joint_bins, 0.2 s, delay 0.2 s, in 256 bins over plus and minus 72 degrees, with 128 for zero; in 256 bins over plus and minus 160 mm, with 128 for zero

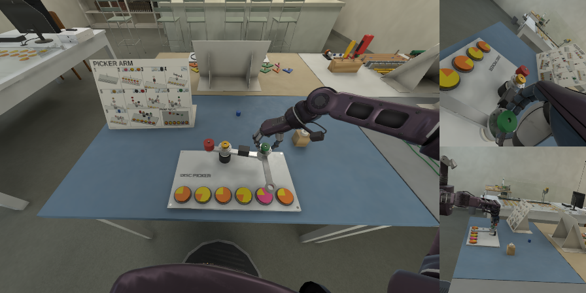R joints 102 46 -107 101 123 -52 -47, 468 -82 127, 0 -1 -100, 2 100 -1, 35, tips 13 16 105, 20 63 105, 6 63 105, -8 34 55, -18 33 50. Torso joints 637. Base. Camera 126 12 513, 62 12 -78, 19 -98 0

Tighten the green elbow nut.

132 117 119 114 138 111 95 73 127 130 128 128 126 128 128 126 128 128 128 128 128 128 128 129 128 128 128
